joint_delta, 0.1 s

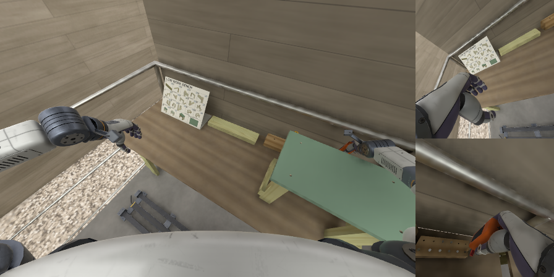R joints 39 67 -60 48 60 -27 51, 533 -734 208, 14 1 -99, 63 -77 8, 38, tips 13 18 128, 20 72 129, -2 70 134, -10 43 56, -22 42 51. L joints 62 83 -67 134 60 -59 42, 444 288 412, 0 0 -100, -97 26 0, 54, tips 15 -13 125, 21 -81 126, 4 -82 125, -13 -81 122, -27 -84 109. Torso joints 900. Base. Head 0 52. Camera 126 -1 845, 62 0 -79, 0 -100 0

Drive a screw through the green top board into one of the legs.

R496493500492497507502485t500518499i500491499m502489498r500500500l500500500 L500501500500500501500499t501500500i501501500r500500500l500500500 B500500500 E499500
